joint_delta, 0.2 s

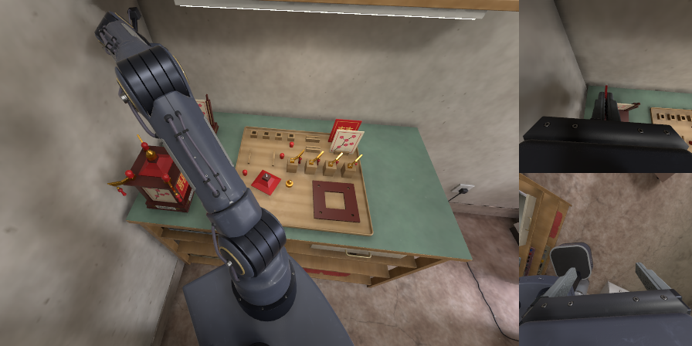R joints 28 1 1 83 -18 87 -28, 341 -463 348, 0 0 -100, 0 -100 0, 110. L joints 111 26 18 51 29 54 -54, 60 870 319, 40 56 -72, 82 -57 0, 3. Torso joints 481. Base. Head 62 55. Camera 4 65 724, 27 51 -82, 88 -47 0

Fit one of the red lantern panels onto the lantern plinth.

L500494501512502494499497 B500500500
